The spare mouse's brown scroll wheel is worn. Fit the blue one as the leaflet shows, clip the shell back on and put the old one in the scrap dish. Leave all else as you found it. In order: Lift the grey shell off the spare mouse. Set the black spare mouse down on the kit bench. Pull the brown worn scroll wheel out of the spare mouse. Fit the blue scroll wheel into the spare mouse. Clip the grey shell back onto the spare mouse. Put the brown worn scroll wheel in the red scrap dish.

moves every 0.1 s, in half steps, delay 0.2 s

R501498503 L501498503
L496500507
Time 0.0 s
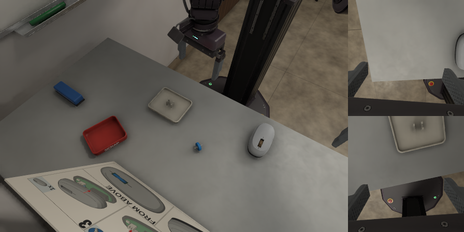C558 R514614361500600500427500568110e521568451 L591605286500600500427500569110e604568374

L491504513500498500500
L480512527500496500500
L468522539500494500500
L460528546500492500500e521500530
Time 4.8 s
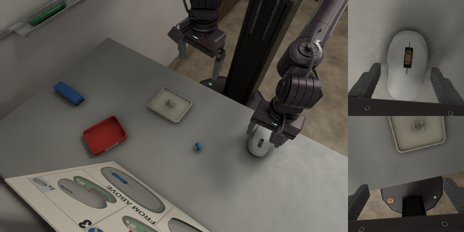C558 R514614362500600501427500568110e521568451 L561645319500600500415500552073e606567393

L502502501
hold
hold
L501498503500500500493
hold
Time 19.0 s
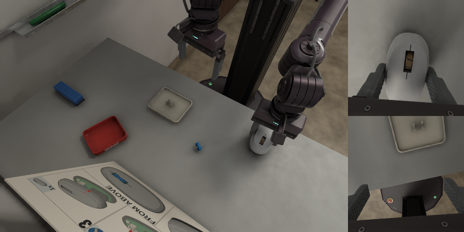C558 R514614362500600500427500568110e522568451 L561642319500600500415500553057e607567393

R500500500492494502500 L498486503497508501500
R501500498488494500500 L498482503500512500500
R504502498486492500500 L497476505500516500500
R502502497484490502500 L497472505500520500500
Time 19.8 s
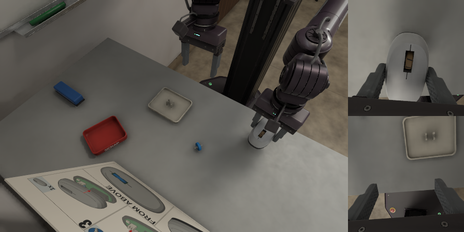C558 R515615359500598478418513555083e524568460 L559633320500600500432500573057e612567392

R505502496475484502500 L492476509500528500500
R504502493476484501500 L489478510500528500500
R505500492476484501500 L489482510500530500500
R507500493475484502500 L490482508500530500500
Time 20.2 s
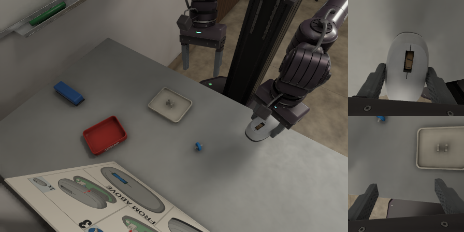C558 R516616358503593463412520543083e530567468 L557629321500600500447501585057e614567391

R506502494475486502500 L492480509500528500500
R505502496475486502500 L490480508499528502500
R508500495473484501500 L489482510500528500500
R508500495474484500500 L491482511500528500500
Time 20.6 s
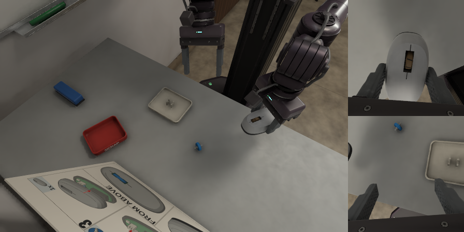C558 R517616356507582444407526526083e535566473 L554625323500600499470501595057e614567391

R508500495476484501500 L490482508500528500500
R508500495475484502500 L489484510500528500500
R508500495475484502500 L488484511500528500500
R508498495476484501500 L489484510500528500500
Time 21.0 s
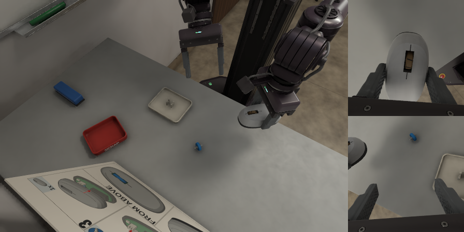C558 R519617354515570430405529509083e536565477 L552621325500600499491501600057e614567391

R507498497476484501500 L489484510500528500500
R508498495475484502500 L489484510500528500500
R508500495475484502500 L491486511500530500500
R507500497476484501500 L490486512500530500500
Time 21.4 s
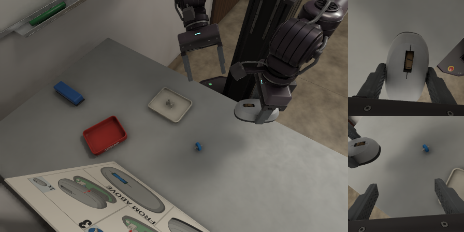C558 R520616353522558422404528494083e532565478 L549619326500600499510501599057e614567390

R507498497476484501500 L488488511500528500500
R508498498475484502500 L488488511500528500500
R508500498475484502500 L488488511500528500500
R509500497476484501500 L488490511500528500500
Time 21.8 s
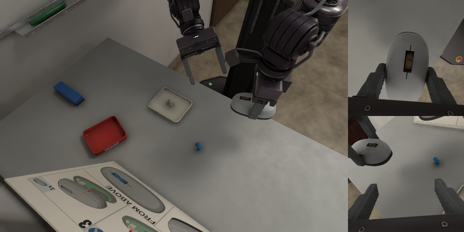C558 R522617352531543415406524477083e527566478 L547616328500600499532500595057e613567390

R508498498476484501500 L488490511500528500500
R510498499475484502500 L488492511500528500500
R510498499475484502500 L490492512500528500500
R507498500476484501500 L490494512500528500500
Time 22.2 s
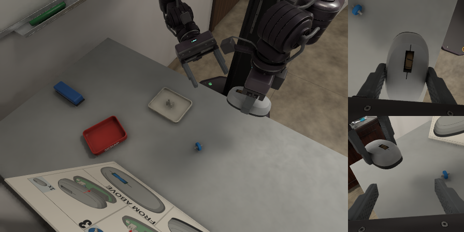C558 R524617351543525413410516460083e521566475 L543614331500600499554500584057e611567390

R507498500476484501500 L488494511500528500500
R507498500477486502500 L488496511500526500500
R509498501480486501500 L491496511502524501500
R509500501483488501500 L493496510502520501500
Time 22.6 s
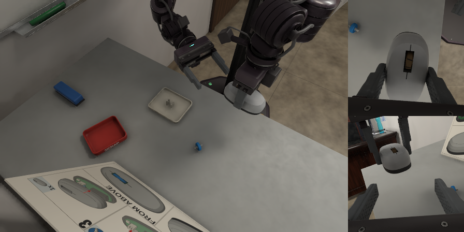C558 R525616351553510416415507448083e513567468 L541613333500600499571500571057e610568390

R506498502484490502500 L493496507500516500500
R504498501489492502500 L493498507498514499500
R502498501492494502500 L497498505500510500500
R503498502 L499498504499506502500
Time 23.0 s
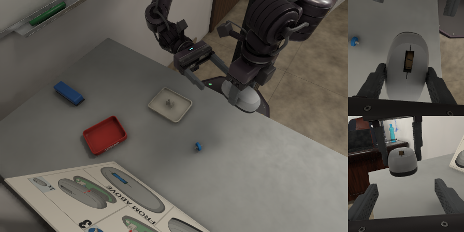C558 R526616351558502419419501442083e507567462 L539613334500600499578500563057e609568390

R503500502497498501500 L499498504499504502500
hold
R502498501498500499500
hold
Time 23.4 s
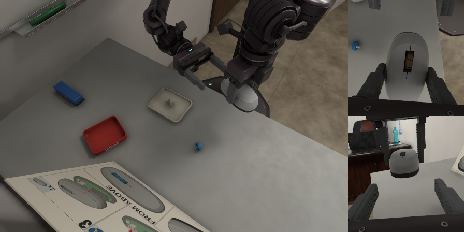C558 R527616351560500420420499440083e505566460 L539613335500600499580501560057e609568391

hold
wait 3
R503498502
hold
R502498501
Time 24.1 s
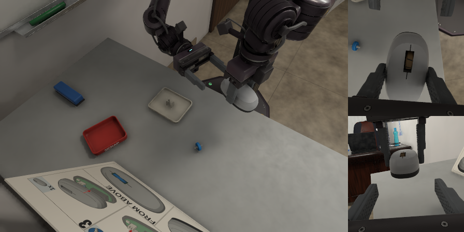C558 R527616351559500420420499441083e505566460 L539613335500600499580501560057e609568391

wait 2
R505498496
R512498489
R519500479
R523500472
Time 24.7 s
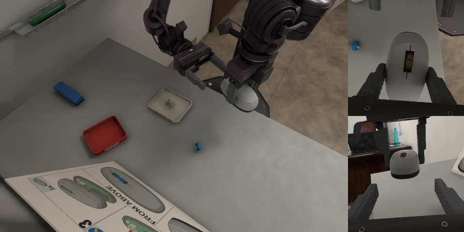C558 R527616350559500420420499441083e506566460 L539613335500600499580501560057e609568391

R526500467
R529500466
R525500469
R521500475
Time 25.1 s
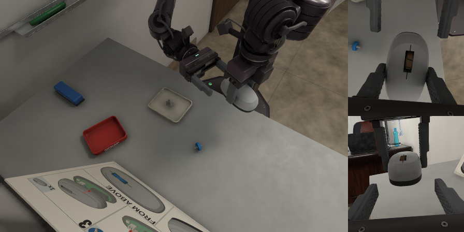C558 R532616343559499420420499441083e508567453 L539613335500600499580501560057e609568391

R515500481
R509498489
R505498496
hold
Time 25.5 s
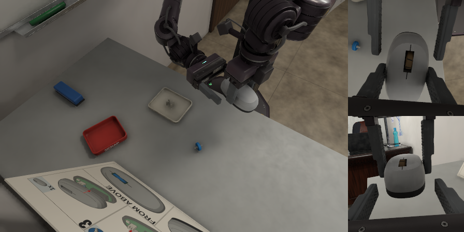C558 R536616338559500420420499441083e509567449 L539613335500600499580501560057e609568391

hold
hold
R504498498500500500485
R507498493500502500500
R510498488
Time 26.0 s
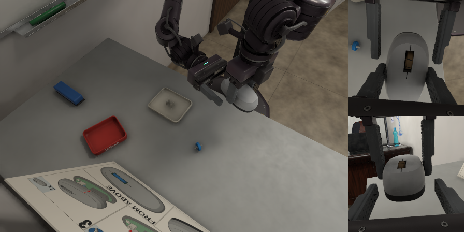C558 R537616337559500419419499441083e509567449 L539613335500600499580501560057e609568391

R512498486502502501500
R512498486
R511498490500502500500
R506498494
